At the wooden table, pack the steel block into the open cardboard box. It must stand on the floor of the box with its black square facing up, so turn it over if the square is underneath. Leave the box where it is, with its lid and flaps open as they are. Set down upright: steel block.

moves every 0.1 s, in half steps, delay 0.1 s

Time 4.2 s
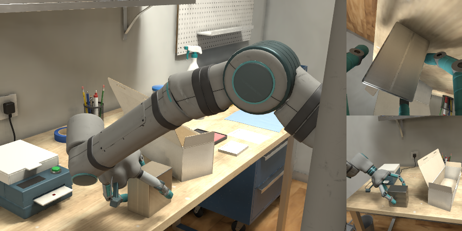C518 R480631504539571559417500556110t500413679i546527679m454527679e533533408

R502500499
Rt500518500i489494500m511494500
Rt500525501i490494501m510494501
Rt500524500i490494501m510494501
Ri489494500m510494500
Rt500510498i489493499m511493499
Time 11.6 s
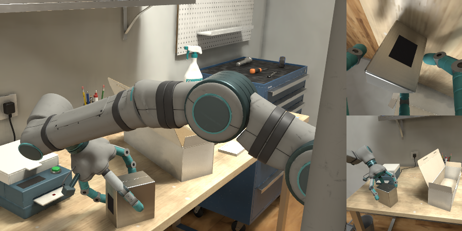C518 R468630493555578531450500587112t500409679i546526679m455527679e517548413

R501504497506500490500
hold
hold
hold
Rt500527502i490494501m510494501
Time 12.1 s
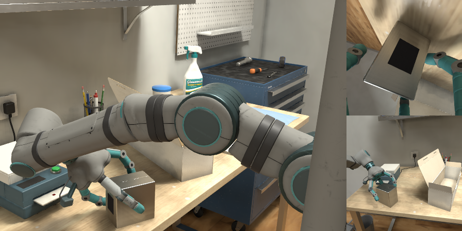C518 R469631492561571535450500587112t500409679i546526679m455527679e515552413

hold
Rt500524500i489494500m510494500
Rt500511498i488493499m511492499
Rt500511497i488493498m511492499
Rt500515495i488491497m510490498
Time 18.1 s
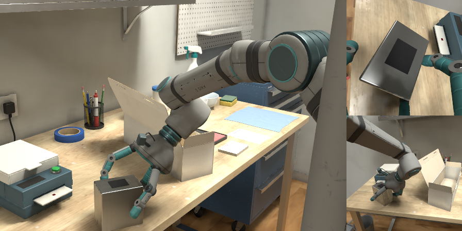C518 R467631491437571469456500590113t500393675i540524679m460523679e554530430

R500496500502502499500t500492498
R496478505504506491500t500491497
R490456510506512483500t500491496
R485434511510528476500t500490495
R485424506509544472500t500490494
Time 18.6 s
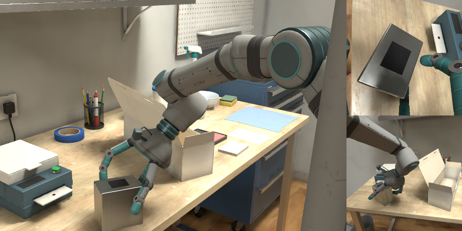C518 R466626492440575474460500592122t500380672i540523679m460523679e554527426

R491430500507550471500t500491494
R500448496503552469500t500495497
R508464493499554470500
R516476491498556471500
R522488490492560470500t500503501
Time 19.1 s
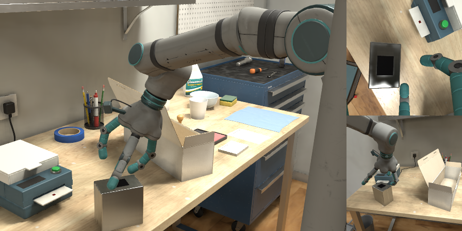C518 R466611493457590500505502600130t500368665i540523679m460523679e556518410

R525494488488562470500
R529500486484564472500
R532500487479566475500t500499499
R531500490477564479500t500498499
R526504492480560484500t500498499
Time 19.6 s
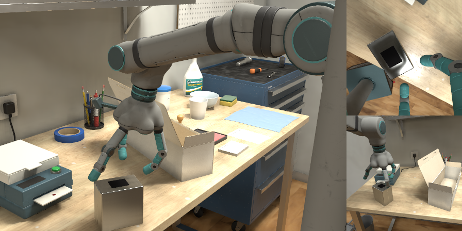C518 R474610490484599505561506579128t500371666i540523679m460523679e554517407

R519514494484554488500
R511520496489544492500
R505518497494530497500
R502510499497516499500
R500504500500504500500
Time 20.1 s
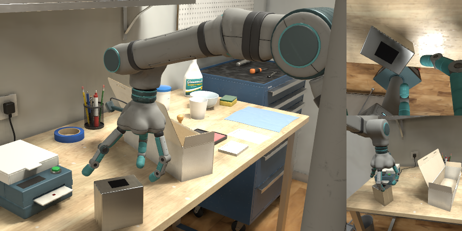C518 R479613488494600497590507544129t500369665i540523679m460523679e551520411

hold
hold
R500524500
R497548499
R494552497
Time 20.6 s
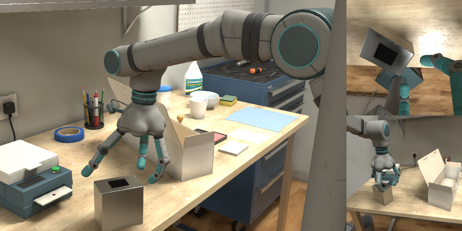C518 R479615488494600497591507542129t500369665i540523679m460523679e550520411

R489536497
R492520498
hold
hold
hold
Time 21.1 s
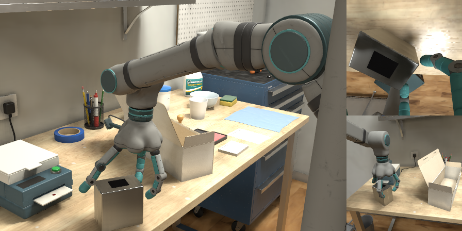C518 R477624488494600497591507542129t500369665i540523679m460523679e548522412

Rt500518510i490494500m510494500
Rt500522512i492495502m508495502
Rt500521510i492495502m508495502
Rt500518505i491495500m509494500
Rt500516504i491494500m510493500
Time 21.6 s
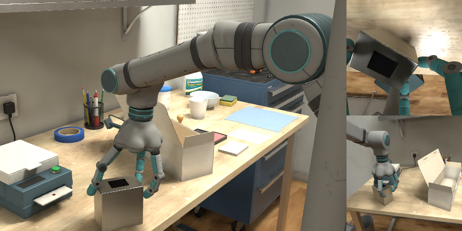C518 R477624488494600497591507542105t500389676i533520681m468519681e548522412

Rt500518504i490492499m510491498
Rt500525505i493491499m507491498
Rt500529505i495491498m505491497
R502502499t500535506i497490498m504490498
Rt500532506i498489498m503489498
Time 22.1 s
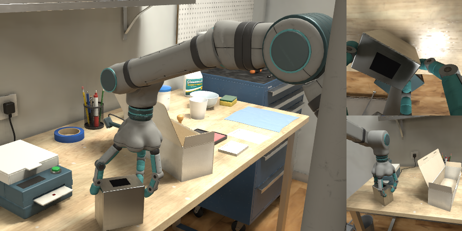C518 R477624488494600497590507542097t500398676i528523683m472523683e548522412

hold
hold
R512492498500504500500
R526476497500508500500
R539452501500514500500
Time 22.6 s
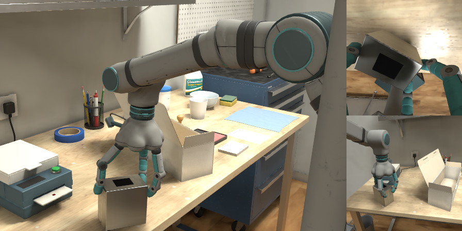C518 R479623487494600497591507540098t500403677i529527684m472527683e549521412

R553436509500522500500
R569426521499528503500
R581426530498532501500
R587426541498536501500
R592430545498538501500
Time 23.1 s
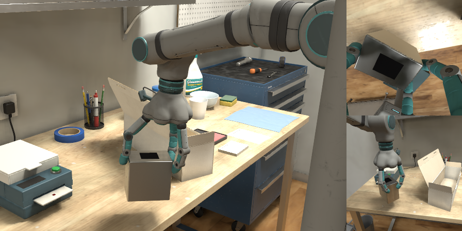C518 R496605492492600499598508517098t500403678i529527684m472527683e560515407

R594430548500538500500
R592430549500538500500
R590432550501540502500
R588432554501542502500
R580434565501544502500
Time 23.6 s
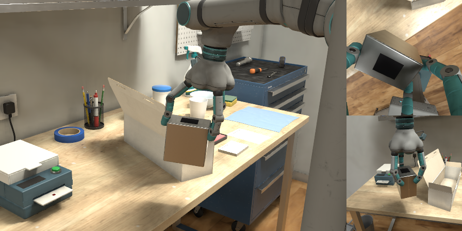C518 R521587506490600502597510480098t500403678i529527684m472527683e569512406

R569440578501546502500
R546456594502548503500
R518472605505548504500
R483494608506542506500
R456512605508536507500
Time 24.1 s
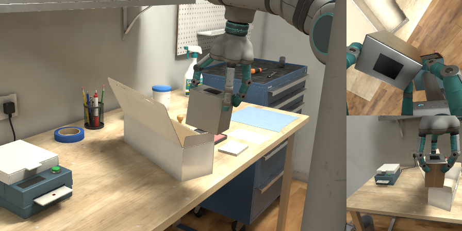C518 R533575530489599508579513440098t500403678i529527684m472528683e568516420

R440524593507530505500
R437526584507524505500
R443532574507520505500
R451538564504518503500
R464540546501512502500
